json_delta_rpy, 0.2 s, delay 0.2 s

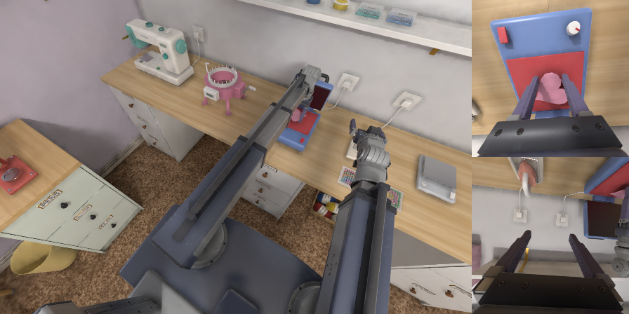R 693 -124 242, 93 7 -36, -7 100 0, 80. L 759 139 87, 1 0 -100, 2 100 0, 48. Camera 34 43 780, 45 28 -85, 52 -85 0

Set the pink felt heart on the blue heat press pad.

{"right": {"position": {"x": -1.2, "y": 0.3, "z": -2.7}}, "left": {"position": {"x": -0.8, "y": 0.0, "z": -3.5}, "grip": 0.57}}
